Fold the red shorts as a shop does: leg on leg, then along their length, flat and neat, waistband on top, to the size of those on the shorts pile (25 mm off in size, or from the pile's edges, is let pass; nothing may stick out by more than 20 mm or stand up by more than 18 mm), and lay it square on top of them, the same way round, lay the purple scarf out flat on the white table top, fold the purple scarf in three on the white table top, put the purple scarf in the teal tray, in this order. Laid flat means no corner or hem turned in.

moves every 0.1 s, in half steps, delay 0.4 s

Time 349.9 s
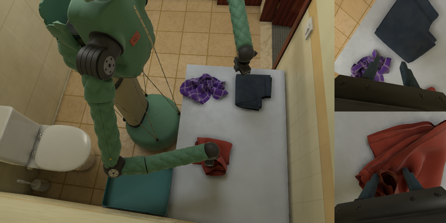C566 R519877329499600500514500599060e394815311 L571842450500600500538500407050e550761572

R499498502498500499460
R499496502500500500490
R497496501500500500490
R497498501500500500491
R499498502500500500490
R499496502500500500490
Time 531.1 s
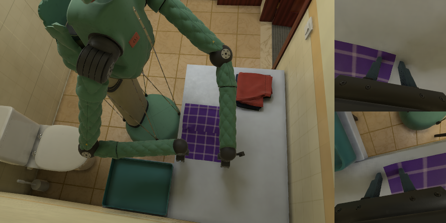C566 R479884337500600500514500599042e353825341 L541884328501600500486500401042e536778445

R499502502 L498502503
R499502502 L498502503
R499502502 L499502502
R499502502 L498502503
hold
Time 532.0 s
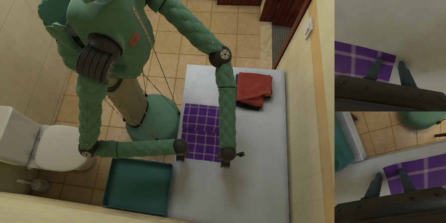C566 R479885338500600500514500599042e353825341 L542885328501600500486500401041e535778444

R497502501
R497502501499500502490 L496502502498500499490
R497502501499500502490 L496502502498500499490
R499500502500500500494 L496502502500500500492
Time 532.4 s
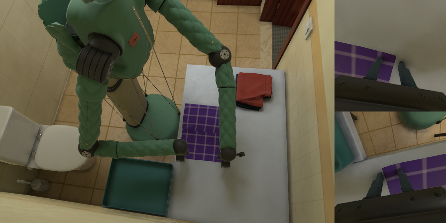C566 R479885338500600500514500599028e353825341 L542885328500600500486500401038e534778444

hold
R497502501
L498500503497500501500
R499502502498500499493 L498500503497500501494
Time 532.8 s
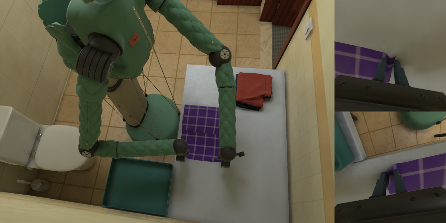C566 R479885338500600500514500599018e353825341 L542885328501600500486500401019e535778444

R498502503497500501493 L499502502499500502494
L499502502500500500500
R498500503500500500500
hold
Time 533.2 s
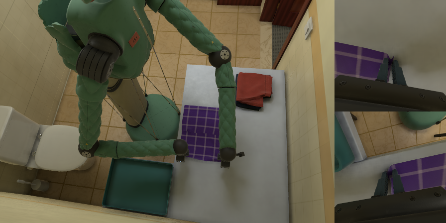C566 R479885338500600501514499599013e353825341 L542885328500600500486500401012e535778444

R498502503 L498500503
hold
L498502503
hold
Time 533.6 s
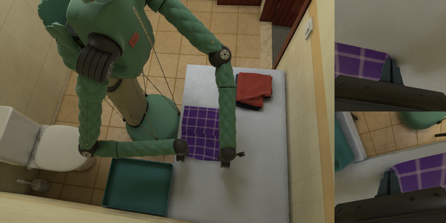C566 R479885338500600500514500599003e353825341 L542885328500600500486500401003e535778444

hold
hold
hold
hold
hold
hold
hold
hold
hold
hold
hold
hold
hold
hold
L498500503
hold
L498502503
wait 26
R498500503 L498498503
R498494503498502499500 L498494506
R498488503 L497486508
R497482505499500497495 L497478508
R496476507 L499474509499500502495
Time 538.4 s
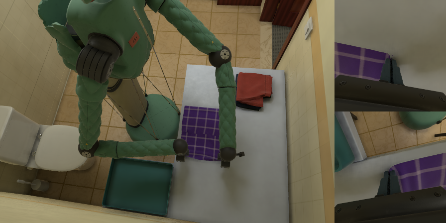C566 R479885338500600500514500599003e353825341 L542885328500600500486500401003e535779444

R497474508498500496500 L498476511
R499476509498500496500 L498476511
R498478511499500497500 L497478508
R499482509 L500484507
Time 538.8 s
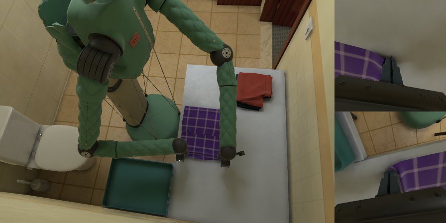C566 R479883338502600500514500599002e352825341 L541882329500600500486500401002e536778446

R500488507501500498500 L500490507
R499492504 L498494506
hold
hold
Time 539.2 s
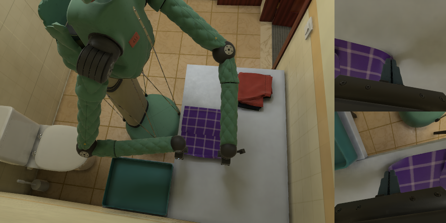C566 R479878340504600499514501599002e350824341 L541878330500600499486499401002e539776449

L499496502
R499496504 L499494502
R500486507498500499500 L499484504
R501476510 L501474510
R501462517499500497500 L502458518
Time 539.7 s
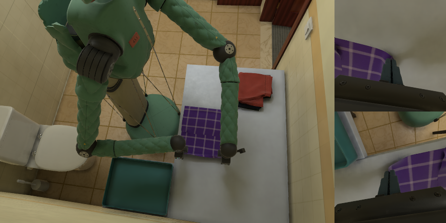C566 R479877340504600499514500599002e350824341 L541878331499600499486499401002e540776449

R501452524499500497500 L504448527e525474516
R501448532497500498500 L506444535498500499500
R504452538492500497500 L505448539496502499500
R504456545488500497500 L505454544492500502500
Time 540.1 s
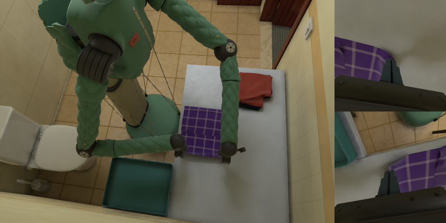C566 R479874341505600499514500599002e350824341 L541874332500600499486499401002e542774451

R505456551485500497500 L504456548486500503500
R507460555482500498500 L507460552483500503500
R507468555482502498500 L508466553482500502500
R507476555481502500500 L509474556482500502500
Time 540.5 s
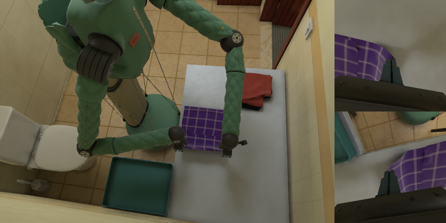C566 R480864348508600495514504599002e351824342 L543863339500600497486497401002e550769459

R504482555481500500500 L508480558482500502500
R505486558480500501500 L508486560481500504500e517506587
R504488560480502501500 L507488559479500503500
R505492558480502501500 L508492560479500503500
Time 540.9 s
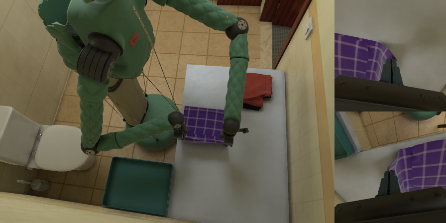C566 R482856359510598482515516598002e355827345 L544856349498599485486485402002e557767477

R505496558482500502500 L510496561479500503500
R505504558481502504500 L508504560479500503500
R505510558478502505500e546524542 L506512561477500502500
R505516558478502505500e530530579 L507520559477500502500
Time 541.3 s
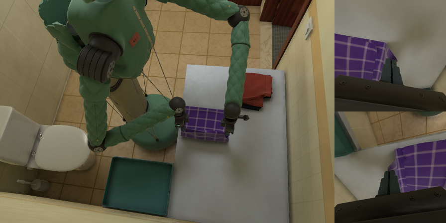C566 R484854371509594468516531594002e362832349 L546853362496596471486470405002e561768497

R506520557480502506500e513532611 L508524558477500502500
R506524554480502506500e510530616 L504526555478500505500
R505528551478502507500e512522603 L507528552478500505500
R504534548478502507500e512516591 L507534548477500502500
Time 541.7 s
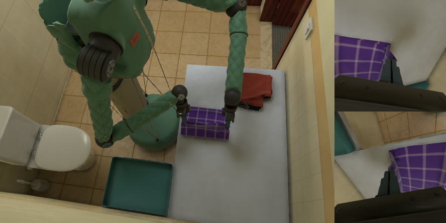C566 R485855383506588454515545588002e370837356 L548855375494590456487456411002e561771517

R505540544480502506500e507512595 L507536545477500502500
R503544540480502506500e499508607 L504542541479500503500
R503544535481502507500e497502610 L502544537482500502500
R502544530484502506500e502498597 L503542533483500501500
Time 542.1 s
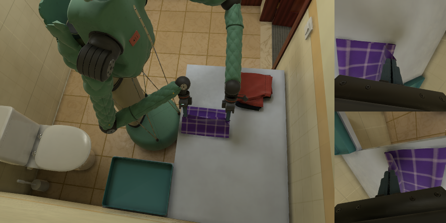C566 R487861395501581441514559580002e371842379 L550861386492581442488442420002e556776535

R500546526487502506500e501496582 L500544529484500502500
R498536518491502503500e504496560 L501532520490500501500
R497526512494500501500e505496544 L501522513494500501500
R497512505497500501500 L501510506
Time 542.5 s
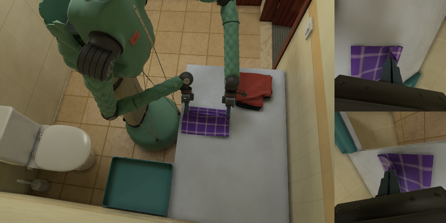C566 R489870403496571430512570570002e371844400 L551870395490572431489430429002e551780547

hold
R497500498
hold
hold
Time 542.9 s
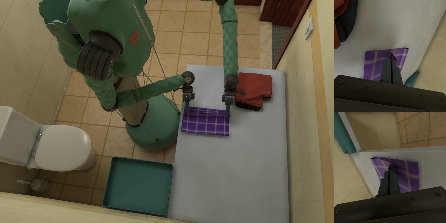C566 R489877408494566425511575565002e370843414 L552877399489567426490425434002e549782550

R497494501497500501500 L494492498496500499500
R498492503492500502500 L492488497491500499500
R498490503490502501500 L491486499490498501500
R499490504490502501500 L491486499489498502500
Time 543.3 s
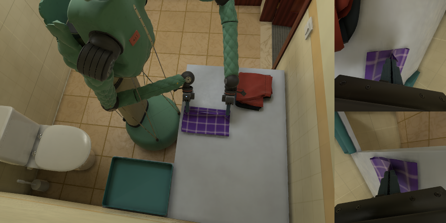C566 R489877408494566425511575565002e370843415 L552877399489567426490425434002e549781550

R501488503490500501500 L492488502489500502500
R501488503490500501500 L493490500490500501500
Le499502502
L494494498498500499500
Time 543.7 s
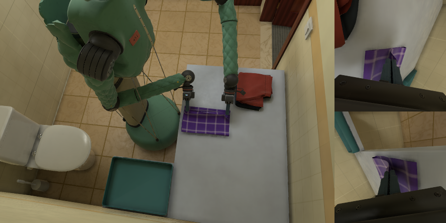C566 R489876408494562422511579561002e371843415 L551876399489562422491422439002e548782552

hold
hold
hold
hold
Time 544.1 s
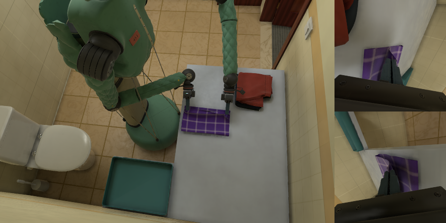C566 R490874409493557418511582557002e373843415 L551875399489557419492418443002e548781553

R497498498
hold
R497498498
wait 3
R498498503498500499515 L496496502500500500514
R499498509 L497496508499500502515
R498496511498498499500 L498496513
R498496511501498498505 L498496513500500500503
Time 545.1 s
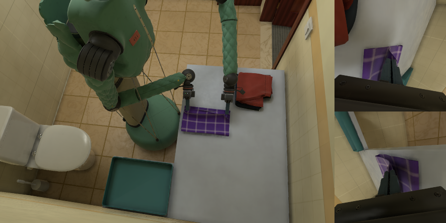C566 R489874409493558418511582557002e373843415 L551874400489557419491418443002e548781553

R498496511e512502496 L497494508503500499500
R501496510503500499500e518504488 L497496505
R500498507503500499500 L498496506506500499500
R500498507506500499500 L497496508
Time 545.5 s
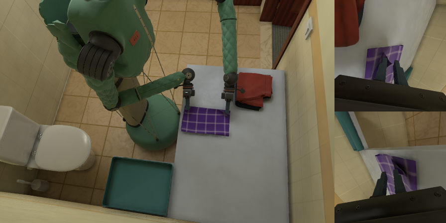C566 R489874411494557418511582556019e373843415 L551874402488557419492418444020e547781555

hold
R499498502500500500506 L493496503503500499505
R497498501 L496496499
L497496498500500500500
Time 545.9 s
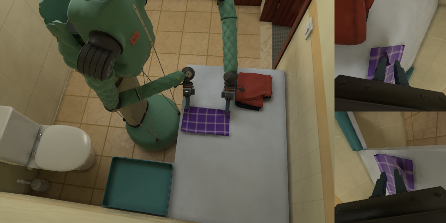C566 R490874413495558419511581558019e374843414 L552874404488559420492419442020e548779556

R497498498501500498497
L496496499500500500497
R498498499
hold
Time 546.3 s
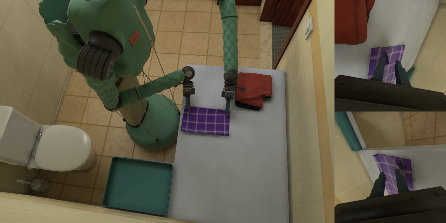C566 R490874414495559419511581558025e374843415 L552874404488560421491420441025e549778556

hold
hold
hold
L495496497
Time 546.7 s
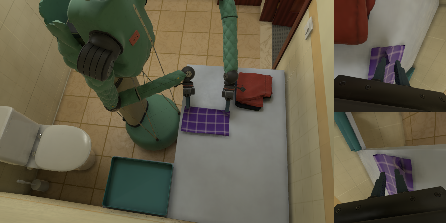C566 R490874414495559420512580559022e373843414 L552874405488560421492420441022e549778556

L492496495
L492496495
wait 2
R499496509504500501505e515504495 L496494509506500499505e510484499
R500492522510500499506e518504495 L497490522511500498507
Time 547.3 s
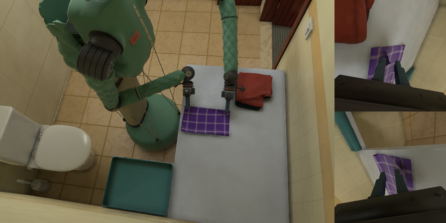C566 R490874414495559420512580558022e374843415 L551874404488560421492420441022e549778556

R503488535517500499500 L500484536517500497500
R504486545524500499506e518502509 L501480546524498496506e504472527
R503482543527500496500e520504491 L498478544527500496500
R503478533529500495507e513502494 L499476538528500497506
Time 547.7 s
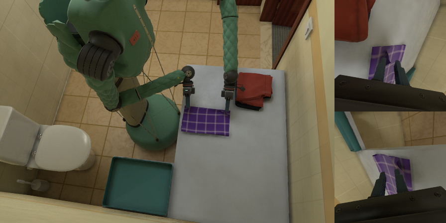C566 R490874415495561421512579560028e374844414 L551874406489562422491421439023e550777556

R500476526528498497500e507502500 L500476526528500497500
R499474523528498497506e505502503 L500472522529500495507
R499474521528500497500e508502498 L497472519529500495500
R498472518527500496503 L499472516527500496500
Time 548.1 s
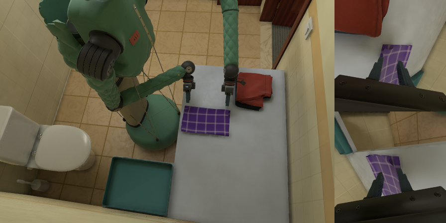C566 R491871424496574433513567573041e376844414 L552870415491574434490433427041e550771562

R498476511519500496500 L496478509520500499500
R497482505513500499500 L497484505513500499500
R497490501507500500500 L496490502508500498500
L498494499503500499505
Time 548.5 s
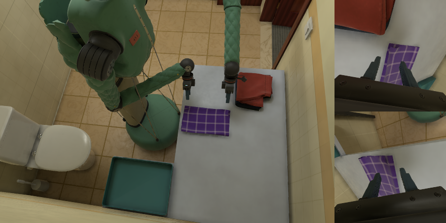C566 R492865429499586449514550585050e376844414 L552865420493587450488450414048e553766562

L497498498
hold
L497496498500500500497
L497496498
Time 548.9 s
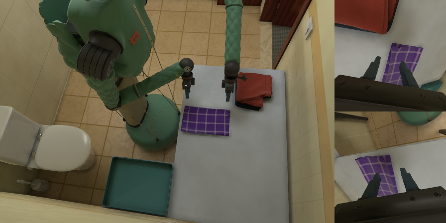C566 R491863430500590457514542589050e375843416 L552862421495591458488458410048e556762559

hold
hold
hold
hold
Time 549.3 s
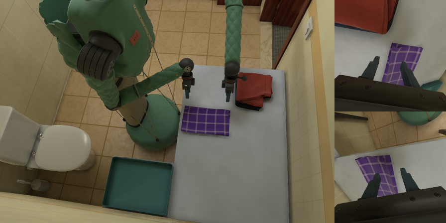C566 R492863430500590457514543589050e374843416 L552862421494590458488457410051e556762559

L498498499
hold
L498498499
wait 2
R495500490506500499500 L499502494506502499500
R491506480510500499500 L499504487511502498500
R487512468516500498500 L500508478517500497500
R485516461521498497500e475498479 L500512474521500497500
R486520460524498496500 L499514473525500498500
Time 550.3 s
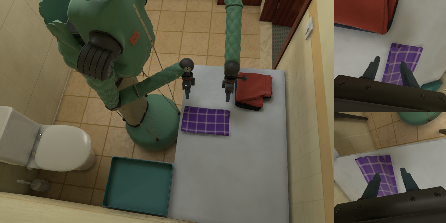C566 R491863430500590457514543589050e374843416 L553863421494590458488457410050e556762559

R486522462527500496500 L498514475527500496500
R486522470527500496500 L499518480527500496500
R489524476525500498500 L500520486527500496500
R490526482523500498500 L502520487524500496500
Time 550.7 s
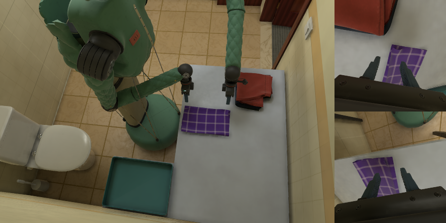C566 R490865424501594467514532594050e369843413 L553865417495595468487467406050e559763550

R494528484518500498500 L500522488519500496500
R495532485516498498500 L499526490517500497500
R496534488513498499500 L499526490514500497500
R497530493512500500500 L500526493511500498500
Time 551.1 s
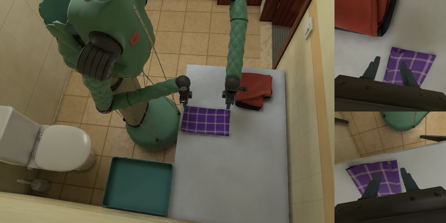C566 R487871417503599486514513598050e362841411 L553869413498599487486487402050e563763534

R497526498509500501500 L500524500508500498500
R498518506506500499500 L499522502506500499500
R499512516 L501520503
R499506521500500500500 L499514504
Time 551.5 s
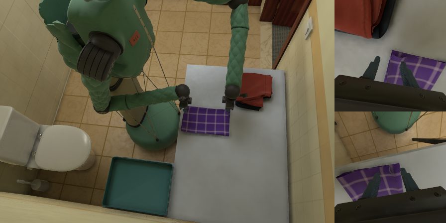C566 R487878414504600498514501599050e359840410 L554875411500600499486499401050e563765523

R500502522 L499510504
R501498520 L498506503
R500498522 L498504503
R499498521 L498502503
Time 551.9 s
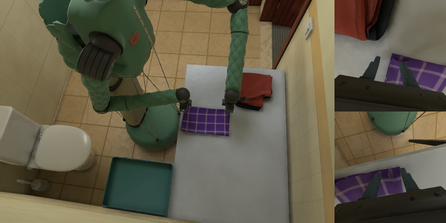C566 R487883416504600503514496599050e358840411 L554881411500600504486504401050e562767520

R500498519 L501502503
R500498514 L499500502
R501498510 L499498502
hold
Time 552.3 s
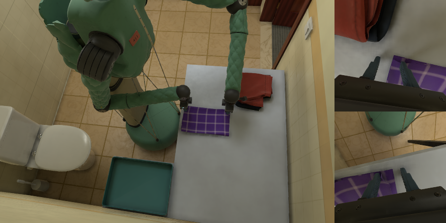C566 R487883420504600503514497599050e359840413 L554883412500600504486504401050e562768520

hold
hold
hold
R497500501 L498500499
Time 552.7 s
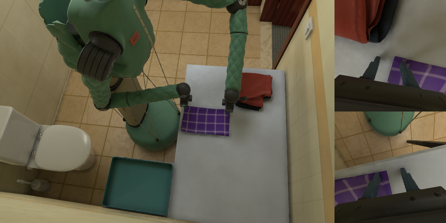C566 R488883424504600503514497599050e359840415 L554883412500600504486504401050e562769521

R497502501 L498502499
R498502499 L498502499
R498502499 L498502499
R498502499 L497502501
R498504499 L497502501
hold
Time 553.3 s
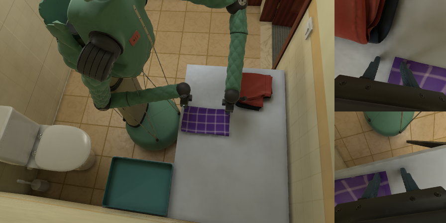C566 R488884424504600503514497599050e359840415 L555884412500600504486504401050e562769520

hold
hold
L497504501
hold
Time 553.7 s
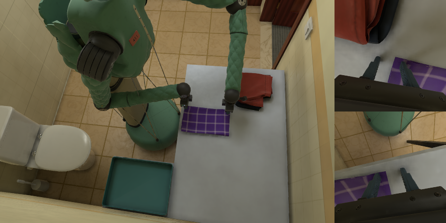C566 R488884424504600503514497599050e360840415 L555884412501600503486503401049e561769521

hold
R497484501 L497486501
R497464501501500498503 L496468499502500501504
R498454496 L495456497500500500500
R499452494498500499505 L492452497497502501505
R499452490496500499500 L494452498496502499500
R500456488494500498500 L495456497496500499500
